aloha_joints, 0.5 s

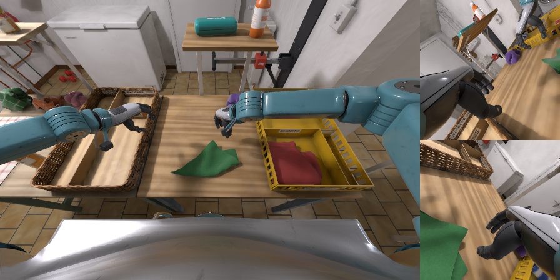R joints 86 31 -102 108 46 -59 62, 475 -55 115, -5 -5 -100, 87 49 -7, 46, tips 15 16 124, 21 77 125, 4 78 125. L joints 55 76 -71 121 46 -23 29, 473 244 163, 28 -20 -94, -77 54 -34, 41, tips 15 -19 124, 21 -75 125, 4 -75 125. Torso joints 340. Base. Head 0 57. Camera 127 1 582, 54 0 -84, 0 -100 0
[0.967, 1.319, -1.245, 2.114, 0.806, -0.395, 0.506, 0.42, 0.015, -0.019, 0.124, 0.021, -0.075, 0.125, 0.004, -0.075, 0.125, 1.500, 0.537, -1.775, 1.884, 0.806, -1.022, 1.079, 0.48, 0.015, 0.016, 0.124, 0.021, 0.077, 0.125, 0.004, 0.078, 0.125, 0.340, 0.000, 0.000, 0.000, 0.001, 1.000]

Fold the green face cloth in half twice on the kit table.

[0.965, 1.319, -1.246, 2.112, 0.805, -0.392, 0.506, 0.42, 0.015, -0.019, 0.124, 0.021, -0.074, 0.125, 0.004, -0.075, 0.125, 1.505, 0.285, -1.810, 1.558, 1.168, -1.037, 0.755, 0.48, 0.015, 0.017, 0.124, 0.021, 0.077, 0.125, 0.004, 0.077, 0.125, 0.340, 0.000, 0.000, 0.000, 0.001, 1.000]
